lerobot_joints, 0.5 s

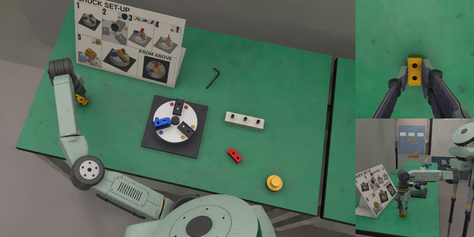R joints -65 109 97 62 70 92 -50, 762 347 878, 0 0 -100, 80 -60 0, 24. Torso joints 568. Base. Camera 124 72 2256, 34 -7 -94, -16 -99 1
{"j1.pos": -64.7, "j2.pos": 108.6, "j3.pos": 97.3, "j4.pos": 62.4, "j5.pos": 70.1, "j6.pos": 92.2, "j7.pos": -50.0, "grip.pos": 20, "t1.pos": 567.7, "forward.pos": 0.0, "left.pos": 0.0, "turn_left.pos": 0.0}

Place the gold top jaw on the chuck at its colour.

{"j1.pos": -63.6, "j2.pos": 111.0, "j3.pos": 96.1, "j4.pos": 59.0, "j5.pos": 68.8, "j6.pos": 95.5, "j7.pos": -48.5, "grip.pos": 0, "t1.pos": 567.8, "forward.pos": -0.2, "left.pos": 0.0, "turn_left.pos": 0.0}
